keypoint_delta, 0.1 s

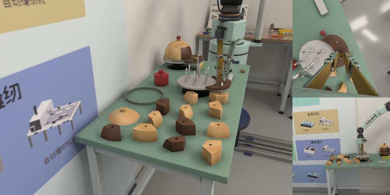R 346 386 1062, 0 100 2, 54 2 -84, 25. Base. Camera 512, -1 43 90, 100 2 0

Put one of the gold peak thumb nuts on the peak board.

R500506490511500473485499516 B500500500
